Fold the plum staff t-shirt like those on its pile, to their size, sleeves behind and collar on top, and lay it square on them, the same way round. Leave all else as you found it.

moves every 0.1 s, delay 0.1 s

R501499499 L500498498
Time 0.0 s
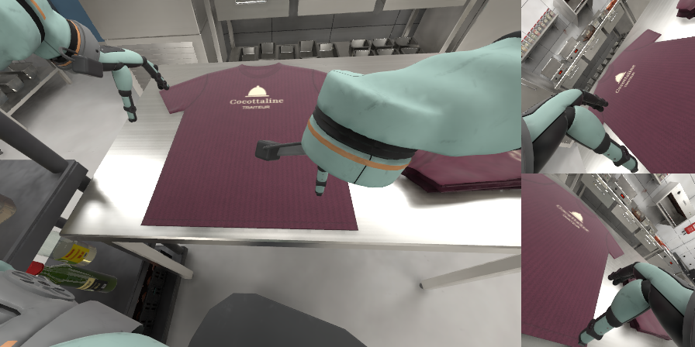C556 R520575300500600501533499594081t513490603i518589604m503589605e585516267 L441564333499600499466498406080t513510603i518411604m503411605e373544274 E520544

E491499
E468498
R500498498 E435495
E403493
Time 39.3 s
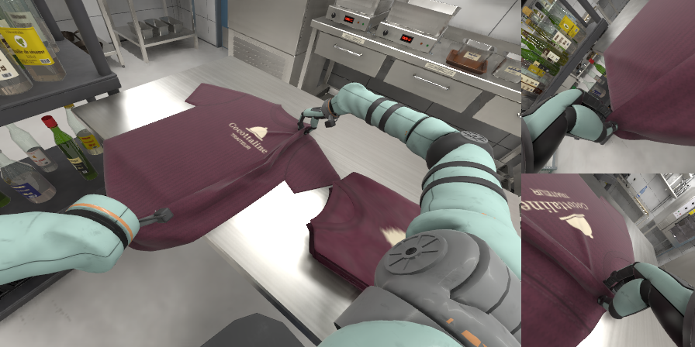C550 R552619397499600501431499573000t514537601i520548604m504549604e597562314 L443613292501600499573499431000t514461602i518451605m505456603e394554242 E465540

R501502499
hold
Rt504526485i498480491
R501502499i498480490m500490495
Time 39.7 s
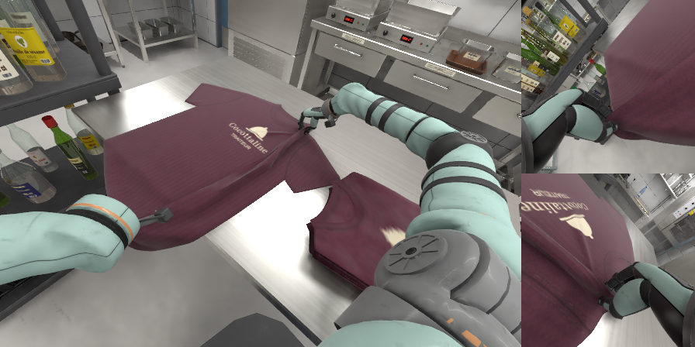C550 R552619397499600501431498572000t513537602i518548604m504548604e597562315 L443613293501600499573498431000t514461602i518451605m505456603e394554242 E465540

hold
R501502499
Ri498480490
R499498499500500500500 L499496500
R497489499500500501500 L496491500501501501500
R494480500501500501500 L493487500502502502500
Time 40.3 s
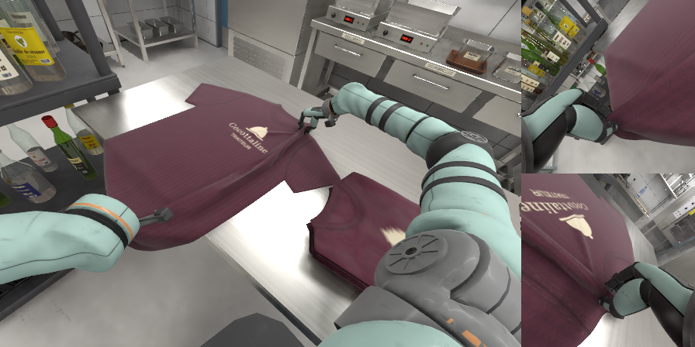C550 R552618397499600501431499573000t513537602i518548604m503548604e597562314 L443612293501600498573498431000t514461602i518451605m505456603e394553242 E465540

R491475500502500502500 L492485500502503502500
R490472500502500502500 L491484500502503502500
R491472500502500502500m501489495 L490483500503503502500
R490472500503501503500 L489482500503503502500
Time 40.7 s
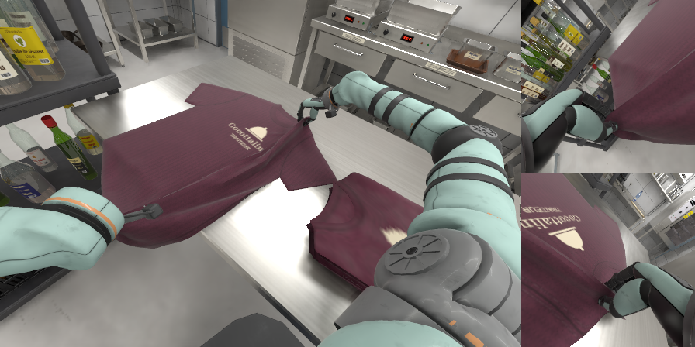C550 R549609398497600503431495572000t513537602i519548605m503548604e597558314 L439607293498600501570503429000t514461602i518451605m505456604e392550239 E465540

R489473499503501503500 L488481500503502503500
R488473498503500503500t504527484 L487479500503501503500m499508496
R487474497504500503500 L486476500504501503500
R486474495504501504500 L485475499504501504500
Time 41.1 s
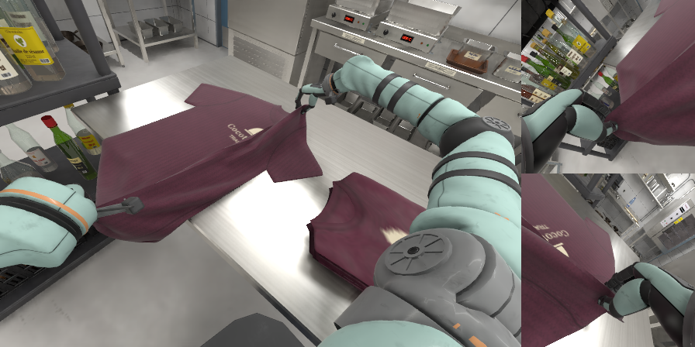C550 R544598398493599507432489573000t513537602i519548605m505548604e598553314 L434598294494600506567508427000t514461602i518451605m504456603e388546234 E465540

R486473493504501504500i498479489 L484475497504501505500i498524488
R486472492505501504500 L483474496505501505500t504473483
R487472492505501505500 L481473496505501504500
R487473491505501505500 L480473497505501505500
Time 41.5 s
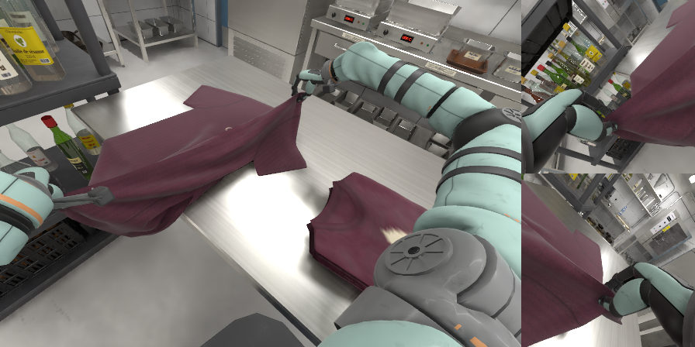C550 R538588397488598513434482573000t513537602i518548605m505548604e599548312 L428589294488599512565517426000t514461602i518450605m502458603e385540228 E465540

R486473490505501505500 L479473497506501505500
R486474490506502505500 L479473496506501505500t504474484
R485474489506502506500 L478475495506502505500
R484475488506502506500 L477476494506502505500
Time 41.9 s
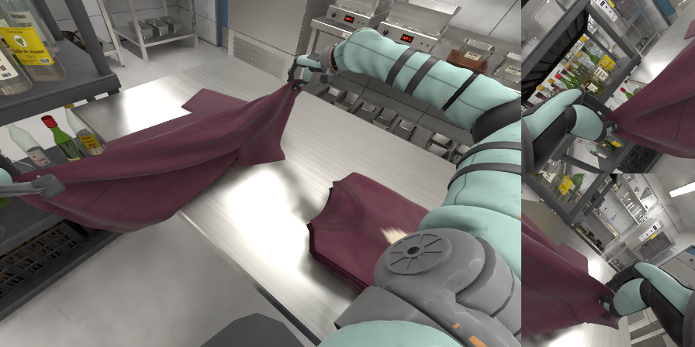C550 R531575393481595523438470572000t513537602i517548605m505548604e601541310 L417576294481596521562528427000t514460602i518450605m502458603e381536218 E465540

R483477487506502505500 L476476495506502505500
R483478487506501505500 L476478496506502506500
R483479487506501505500 L476480495506502505500
R482480487506502505500 L476481494506501505500
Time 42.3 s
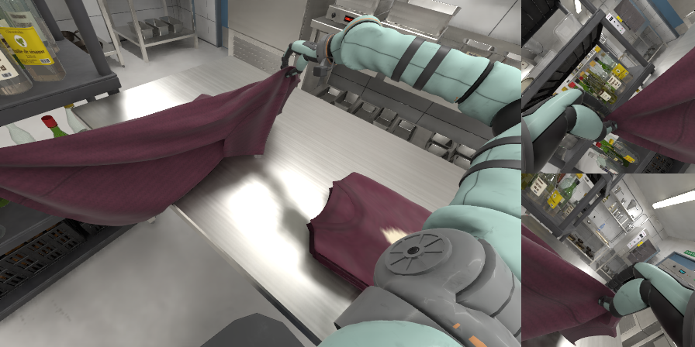C550 R523565389474591532443459571000t513537602i517548605m505548604e602536307 L407566293474592530557540428000t514460602i518450606m502458603e378535207 E465540

R480481487506502505500 L476482494506501505500
R480483487506501504500 L476483494506502504500
R481484487506501504500 L476483494506502504500
R481484486505502505500 L476484493506501505500
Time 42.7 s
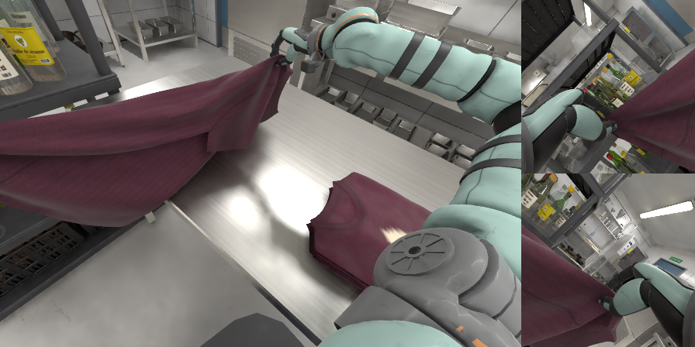C550 R514557384469586541448448568000t513537602i517548605m505548604e601536308 L396558291469587539552550430000t514460602i518450606m502458603e377535195 E465540

R482484486505502505500 L477485493506501504500
R483485487505501504500 L477486494506502504500
R483487487505501503500 L478488494505502504500
R484489487505501503500 L479490494505501503500
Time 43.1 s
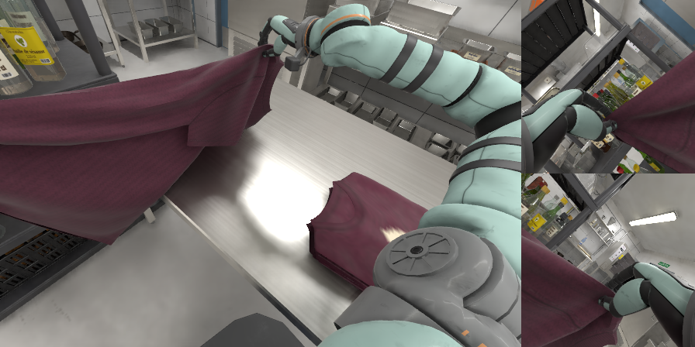C550 R507552379465581547453441565000t513537602i517548605m505548604e600540311 L386552289465582546548558434000t514460602i518450606m502458603e377534185 E465540

R484490488505501503500 L479490494505501503500
R484491488504501504500 L480490494504502503500
R486492488504501503500 L481491494504502503500
R487493489504501503500 L482492494504501503500
